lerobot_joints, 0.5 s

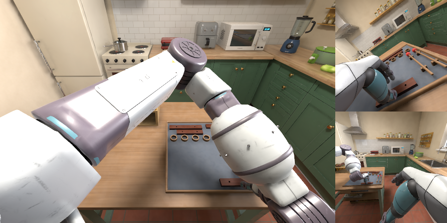R joints 14 58 64 111 117 -102 3, 401 -551 1152, -7 55 -83, 92 36 15, 119, tips 21 -13 152, 30 130 154, 6 130 155. L joints 125 13 -119 120 56 -110 152, 599 3 843, 19 17 -97, -72 -65 -26, 32, tips 21 -32 153, 34 -84 155, 9 -84 155. Torso joints 405. Base. Head 40 38. Camera 212 56 1369, 60 51 -61, 65 -76 0
{"right_j1.pos": 13.8, "right_j2.pos": 58.0, "right_j3.pos": 63.8, "right_j4.pos": 111.1, "right_j5.pos": 116.6, "right_j6.pos": -101.7, "right_j7.pos": 3.2, "right_grip.pos": 100, "right_thumb_x.pos": 21.3, "right_thumb_y.pos": -13.5, "right_thumb_z.pos": 151.9, "right_index_x.pos": 29.9, "right_index_y.pos": 129.6, "right_index_z.pos": 153.6, "right_middle_x.pos": 5.8, "right_middle_y.pos": 130.3, "right_middle_z.pos": 154.5, "left_j1.pos": 124.8, "left_j2.pos": 13.0, "left_j3.pos": -118.9, "left_j4.pos": 120.4, "left_j5.pos": 55.5, "left_j6.pos": -109.9, "left_j7.pos": 152.1, "left_grip.pos": 26, "left_thumb_x.pos": 21.0, "left_thumb_y.pos": -32.2, "left_thumb_z.pos": 153.4, "left_index_x.pos": 33.8, "left_index_y.pos": -84.3, "left_index_z.pos": 155.1, "left_middle_x.pos": 8.7, "left_middle_y.pos": -83.9, "left_middle_z.pos": 154.8, "t1.pos": 405.0, "forward.pos": 0.0, "left.pos": 0.0, "turn_left.pos": 0.0, "pan.pos": 40.4, "tilt.pos": 37.9}

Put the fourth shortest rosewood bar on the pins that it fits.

{"right_j1.pos": 13.8, "right_j2.pos": 58.0, "right_j3.pos": 63.8, "right_j4.pos": 111.0, "right_j5.pos": 116.6, "right_j6.pos": -101.7, "right_j7.pos": 3.2, "right_grip.pos": 100, "right_thumb_x.pos": 21.3, "right_thumb_y.pos": -13.4, "right_thumb_z.pos": 152.0, "right_index_x.pos": 30.0, "right_index_y.pos": 129.5, "right_index_z.pos": 153.6, "right_middle_x.pos": 5.7, "right_middle_y.pos": 130.2, "right_middle_z.pos": 154.5, "left_j1.pos": 125.0, "left_j2.pos": 13.8, "left_j3.pos": -119.2, "left_j4.pos": 120.4, "left_j5.pos": 55.0, "left_j6.pos": -109.4, "left_j7.pos": 151.4, "left_grip.pos": 26, "left_thumb_x.pos": 20.9, "left_thumb_y.pos": -32.4, "left_thumb_z.pos": 153.4, "left_index_x.pos": 33.8, "left_index_y.pos": -84.4, "left_index_z.pos": 155.1, "left_middle_x.pos": 8.7, "left_middle_y.pos": -83.6, "left_middle_z.pos": 154.8, "t1.pos": 404.9, "forward.pos": 0.1, "left.pos": -0.1, "turn_left.pos": 0.0, "pan.pos": 40.4, "tilt.pos": 37.9}
